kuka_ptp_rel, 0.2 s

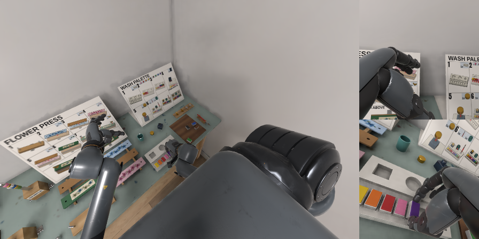R joints -35 15 -27 118 -19 -44 41, 367 -184 837, 6 12 -99, 99 -15 4, 13, tips 17 26 123, 25 67 125, 6 45 64, -14 43 56. L joints 2 16 -39 117 -20 -44 82, 548 -7 1073, 42 -64 -65, -91 -29 -30, 96, tips 17 13 122, 29 -106 123, 6 -107 125, -18 -107 121. Torso joints 787. Base. Camera 108 -47 1534, 48 -38 -79, -62 -78 0

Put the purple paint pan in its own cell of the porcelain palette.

R: PTP_REL {A1 -0.19, A2 0.09, A3 0.09, A4 -0.10, A5 0.03, A6 0.33, A7 0.03}
R: GRIP(0.0)
